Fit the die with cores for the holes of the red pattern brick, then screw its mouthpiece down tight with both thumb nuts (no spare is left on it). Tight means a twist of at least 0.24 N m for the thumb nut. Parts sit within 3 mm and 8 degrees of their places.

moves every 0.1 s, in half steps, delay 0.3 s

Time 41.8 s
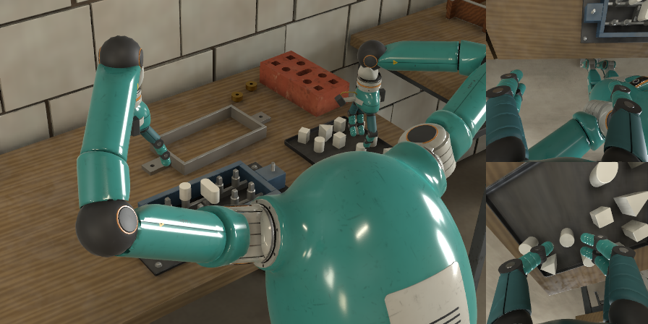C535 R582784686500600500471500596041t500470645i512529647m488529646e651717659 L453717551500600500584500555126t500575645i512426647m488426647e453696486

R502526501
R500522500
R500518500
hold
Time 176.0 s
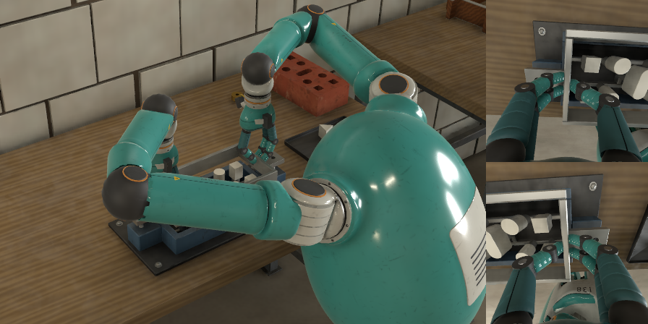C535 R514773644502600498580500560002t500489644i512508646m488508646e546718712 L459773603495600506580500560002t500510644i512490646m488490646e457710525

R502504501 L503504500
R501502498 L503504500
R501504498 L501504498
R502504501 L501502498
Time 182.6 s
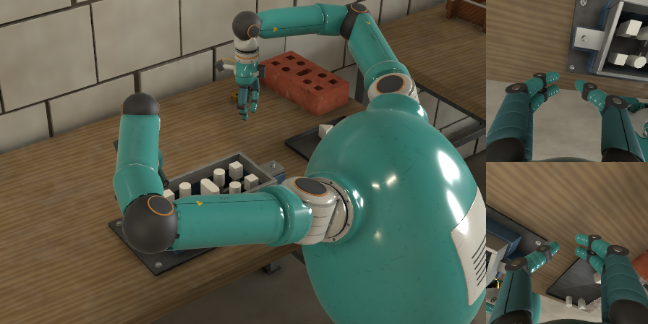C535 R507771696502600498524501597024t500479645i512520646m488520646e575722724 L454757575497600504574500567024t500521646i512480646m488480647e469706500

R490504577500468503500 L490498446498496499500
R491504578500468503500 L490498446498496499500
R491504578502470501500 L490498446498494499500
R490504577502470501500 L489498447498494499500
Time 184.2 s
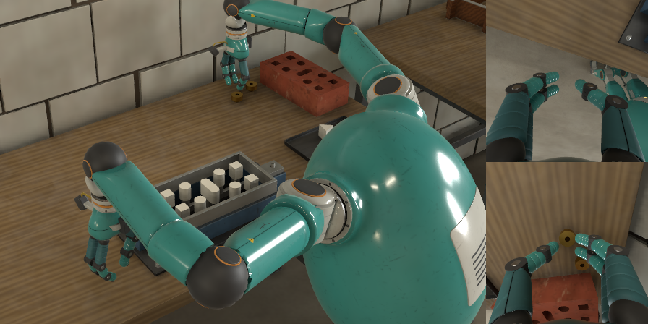C535 R500786755501600499446501584024t500479645i512520646m488520646e567732723 L446756529500600500563500578024t500521646i512480646m488480647e496710475

R500500500
hold
hold
hold
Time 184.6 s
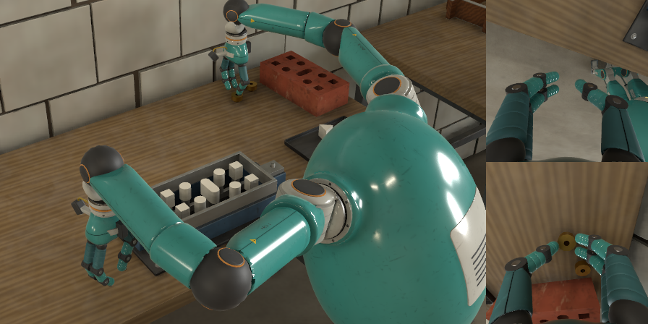C535 R500789755500600500447501585024t500479645i512520646m488520646e567733723 L446756527501600500562500579024t500521646i512480646m488480647e497710474

hold
R499500502 L499500502
hold
R499500502 L499502502
hold
L500500500
hold
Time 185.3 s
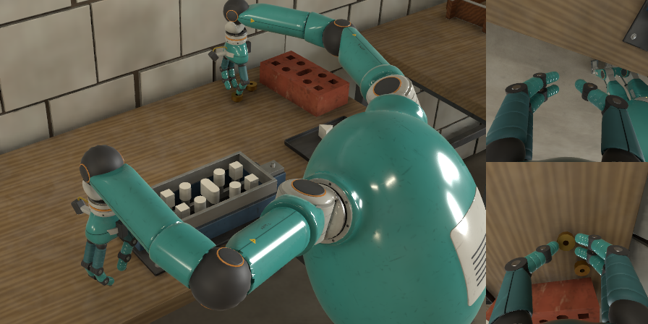C535 R500789755500600500447501585024t500479645i512520646m488520646e567733723 L446756527501600500562500579024t500521646i512480646m488480647e496710474

Rt500498501i500502501m500502501
Rt500486505i500513504m500514504
Rt500468505i500532504m500530504
Rt500455500i500541501m500545500
Rt500460495i500539496m500536497
Rt500476495i500525495m500525495
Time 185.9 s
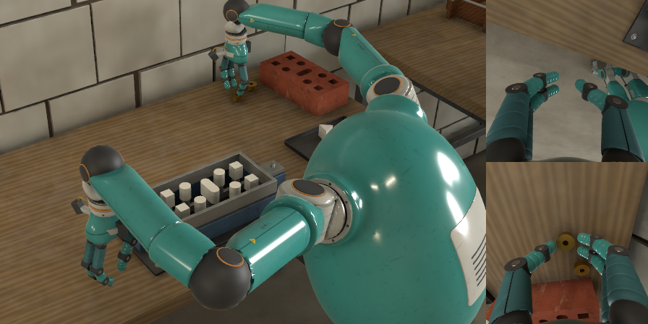C535 R500789755500600500447501585052t500464650i512534650m488534650e567733723 L446756527501600500562500579024t500521646i512480646m488480647e496710474

Rt500489497m500512497
Ri500505499
Rt500499500
R500502500t500509500i500491500m500492500
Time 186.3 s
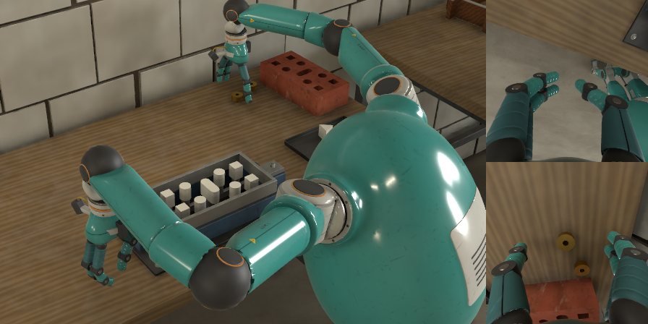C535 R500789755500600500447501585126t500426646i512571647m488570647e567733723 L446756527501600500562500579024t500521646i512480646m488480647e496710474

R503502500t500513500i500488500m500488500
R504504501502500501500t500511500i500489500m500489500
R504508501t500509499i500489499m500490499
R506512499t500507500i500489500m500489500
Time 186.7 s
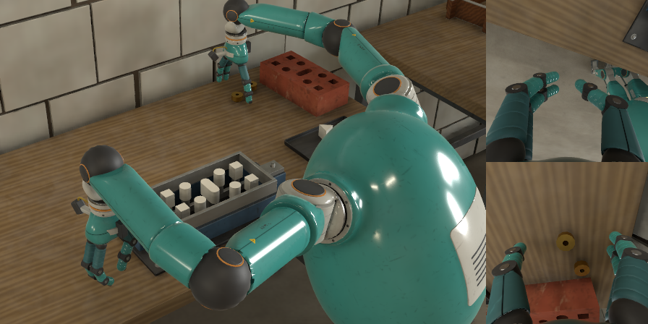C535 R500789755500600500447501585121t500430646i512568647m488568647e567733723 L446756527501600500562500579024t500521646i512480646m488480647e496710474

R506516499t500506500i500489500m500489500
R503518500500502500500t500506500i500488500m500488500
R500516500t500507500i500488500m500489500
R500514500t500508500i500488500m500489500
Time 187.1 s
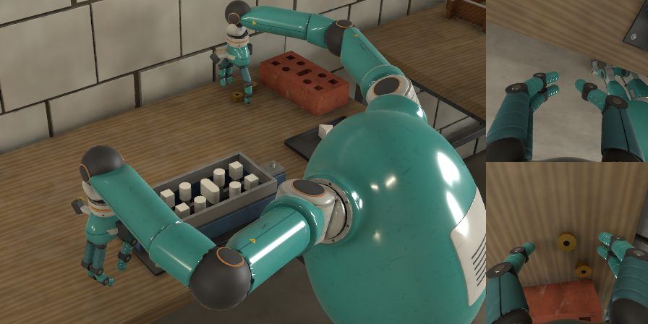C535 R501791755500600500447500585095t500442646i512554647m488554647e569734724 L446756527501600500562500579024t500521646i512480646m488480647e496710474

R500510500t500508500i500488500m500488500
R499506502t500509500i500495500m500490500
R499504502t500509500i500495500m500495500
Rt500509500i500496500m500497500
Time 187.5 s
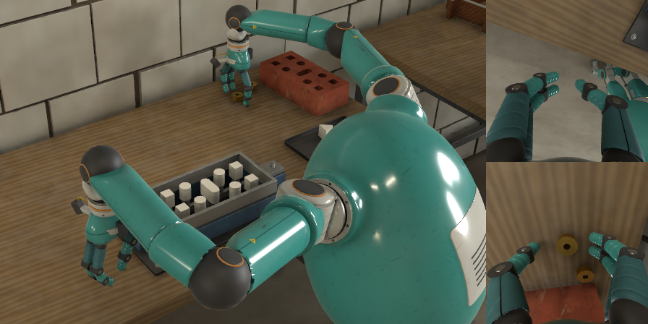C535 R501795755500600500447500585070t500451646i512538647m488539647e569735724 L446756527501600500562500579024t500521646i512480646m488480647e496710474

Ri500499500m500499500
Rt500507499i500493499m500492499
Rt500502500i500499500m500499500
Rt500507499i500495499m500495499
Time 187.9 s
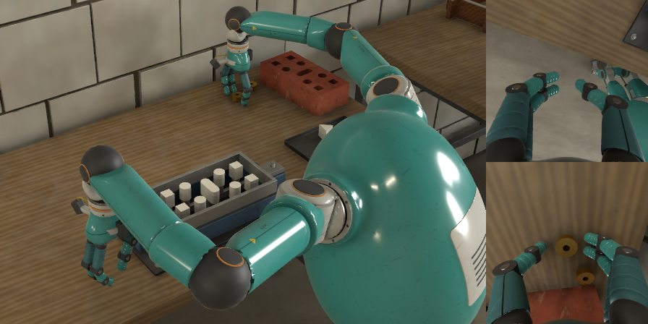C535 R501795755500600500447500585055t500461646i512533647m488534647e569736724 L446756527501600500562500579024t500521646i512480646m488480647e496710474

Rt500502500i500502500m500502500
hold
Rt500504500i500496500m500496500
R502500501i500496500m500495500
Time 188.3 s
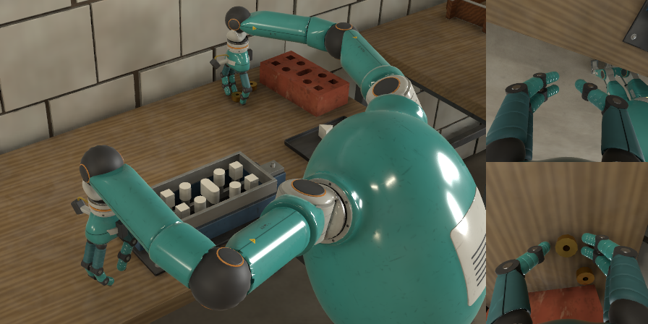C535 R501795755500600500447500585045t500467645i512530646m488529646e569736724 L446756527501600500562500579024t500521646i512480646m488480647e496710474

R503500503t500505500i500496500
Rt500504500i500496500m500496500
Rt500504500i500496500m500496500
Rt500504500i500496500m500496500
Rt500504500i500496500m500496500
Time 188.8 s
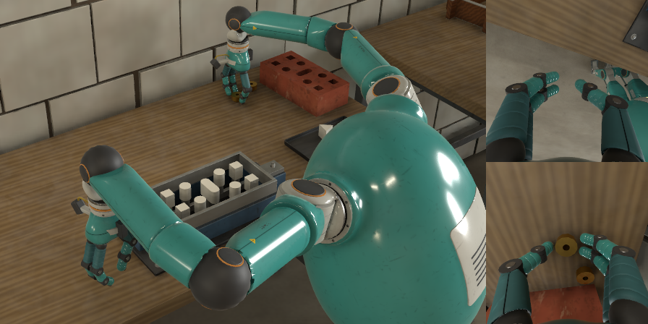C535 R501795756500600500447500585038t500471645i512527646m488526646e569735724 L446756527501600500562500579024t500521646i512480646m488480647e496710474

Rt500499500i500496500m500496500
Rt500499500i500496500m500496500
Ri500499500m500496500
Ri500501500m500495500
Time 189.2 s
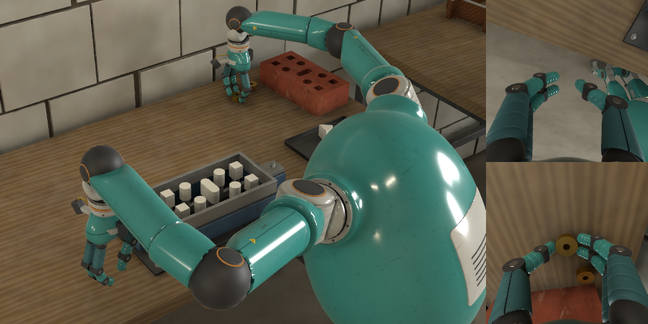C535 R501795756500600500447500585028t500476645i512522646m488521646e569735724 L446756527501600500562500579024t500521646i512480646m488480647e496710474

Rt500501500i500499500m500499500
Rt500506499i500496499m500497499
Rt500507498i500495499
Rm500496498
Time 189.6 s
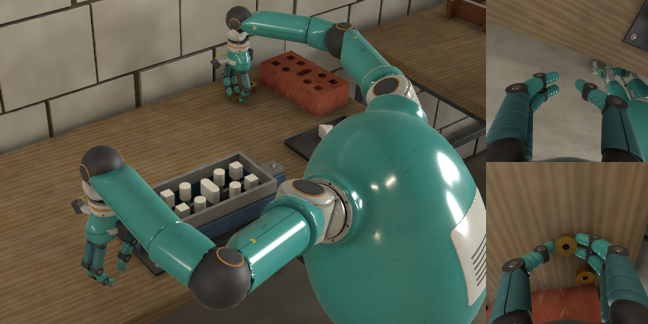C535 R501795756500600500447500585028t500474645i512521646m488518647e569735724 L446756527501600500562500579024t500521646i512480646m488480647e496710474

Rt500507498i500494499m500495498
Rt500508498i500493498m500494498
Rm500493498
hold
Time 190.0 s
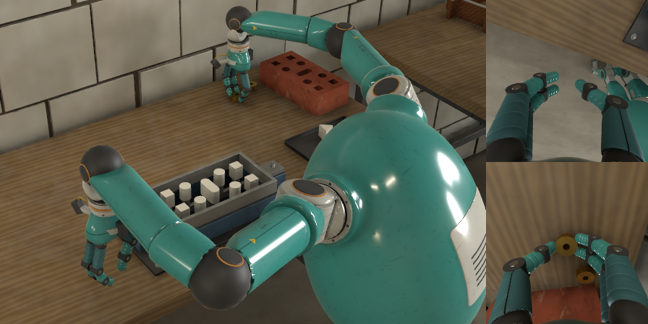C535 R501795756500600500447500585025t500476645i512520646m488518646e569735724 L446756527501600500562500579024t500521646i512480646m488480647e496710474

Rt500508498
R500496500m500494498
R500488500
R500474500
R499458502
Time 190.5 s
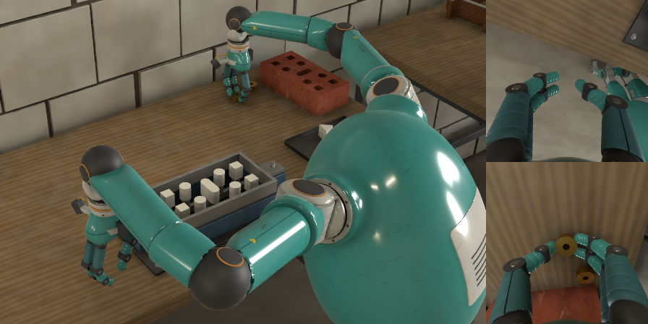C535 R501795756500600500447500585024t500476645i512519646m488517646e569736724 L446756527501600500562500579024t500521646i512480646m488480647e496710474

R500442497500498500500t500509497i500493498
R502428488t500511497i500492498m500493498
R504422475t500512496i500491497m500492497
R510424459498498499500t500512496i500490497m500491497
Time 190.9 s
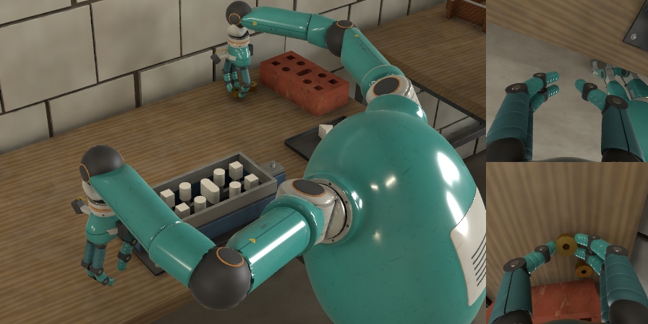C535 R501790756500600500447500585024t500476645i512519646m488517646e569733724 L446756527501600500562500579024t500521646i512480646m488480647e496710474

R515436443e530464504
R516454428500498500500
R519474418
R517484411500498500500
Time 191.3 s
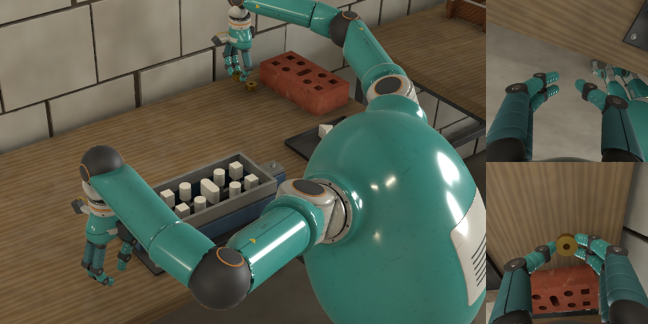C535 R502774751500600500446500584024t500477645i512519646m488517646e571727724 L446756527501600500562500579024t500521646i512480646m488480647e496710474

R517494411498498499500
R517496411
R519496413498498499500
R520494411
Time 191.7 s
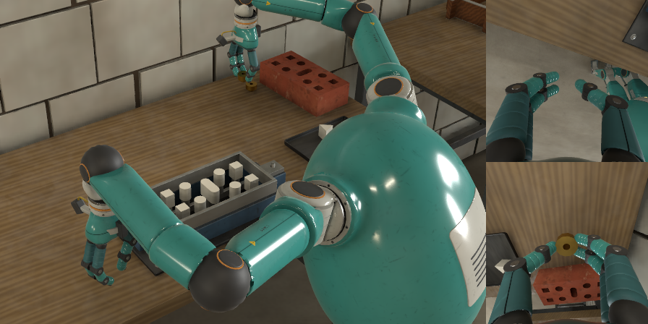C535 R506767734500600501445499583024t500477645i512519646m488517646e579722725 L446756527501600500562500579024t500521646i512480646m488480647e496711474

R519492410497498500500
R520492408
R519494410498498499500
R517494411
